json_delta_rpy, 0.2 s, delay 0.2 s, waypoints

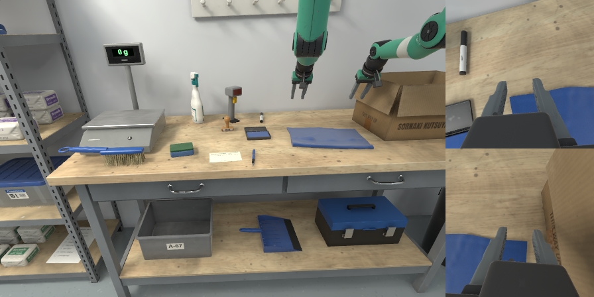R 512 -99 1067, 54 3 -84, 4 -100 -1, 35. L 501 160 1067, 56 2 -83, 4 -100 0, 35. Base. Camera -640 283 1355, 87 19 -45, 20 -98 -4

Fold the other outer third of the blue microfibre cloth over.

{"right": {"position": {"x": -0.8, "y": 0.2, "z": -20.8}, "rotation": {"roll": -0.1, "pitch": -0.3, "yaw": 0.0}}, "left": {"position": {"x": 0.2, "y": 0.1, "z": -21.0}, "rotation": {"roll": -0.1, "pitch": 0.0, "yaw": 0.0}}, "base": {"forward": -0.1, "left": 0.2, "turn_left": 0.0}}
